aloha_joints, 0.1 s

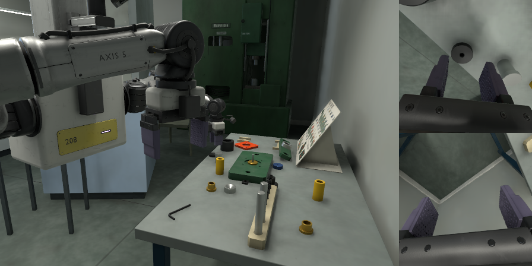R joints 107 33 -87 99 106 -99 85, 503 -125 1138, 0 0 -100, 30 95 0, 94. L joints 80 121 -99 114 87 -71 -136, 177 645 898, 1 2 -100, 78 -63 0, 48. Torso joints 292. Base. Camera 791 -517 1288, -50 82 -26, 85 52 1
[1.389, 2.115, -1.728, 1.986, 1.512, -1.231, -2.371, 0.51, 1.867, 0.573, -1.520, 1.733, 1.852, -1.735, 1.491, 1.00, 0.292, 0.000, 0.000, 0.000]

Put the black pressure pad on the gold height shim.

[1.383, 2.110, -1.751, 1.967, 1.526, -1.220, -2.389, 0.51, 1.868, 0.572, -1.520, 1.733, 1.853, -1.736, 1.491, 1.00, 0.293, 0.000, 0.000, 0.000]
